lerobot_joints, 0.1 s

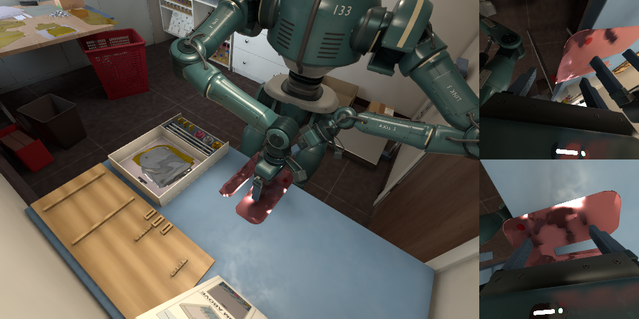R joints 77 5 -102 87 -102 77 7, 393 49 814, -2 -1 -100, 98 -21 -1, 110. L joints 58 53 -116 142 1 -50 7, 250 63 821, 35 -56 -75, 85 -15 51, 86. Torso joints 395. Base. Camera 820 120 1371, -63 -25 -74, -45 89 8
{"right_j1.pos": 76.9, "right_j2.pos": 5.2, "right_j3.pos": -101.8, "right_j4.pos": 87.3, "right_j5.pos": -101.9, "right_j6.pos": 77.2, "right_j7.pos": 6.8, "right_grip.pos": 100, "left_j1.pos": 57.7, "left_j2.pos": 53.5, "left_j3.pos": -115.7, "left_j4.pos": 141.9, "left_j5.pos": 1.2, "left_j6.pos": -49.6, "left_j7.pos": 7.3, "left_grip.pos": 78, "t1.pos": 395.4, "forward.pos": 0.0, "left.pos": 0.0, "turn_left.pos": 0.0}

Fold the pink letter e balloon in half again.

{"right_j1.pos": 78.0, "right_j2.pos": 4.5, "right_j3.pos": -99.5, "right_j4.pos": 85.0, "right_j5.pos": -96.7, "right_j6.pos": 82.1, "right_j7.pos": 12.9, "right_grip.pos": 82, "left_j1.pos": 57.7, "left_j2.pos": 53.5, "left_j3.pos": -115.7, "left_j4.pos": 141.9, "left_j5.pos": 1.3, "left_j6.pos": -49.6, "left_j7.pos": 7.3, "left_grip.pos": 78, "t1.pos": 395.5, "forward.pos": 0.0, "left.pos": 0.0, "turn_left.pos": 0.0}
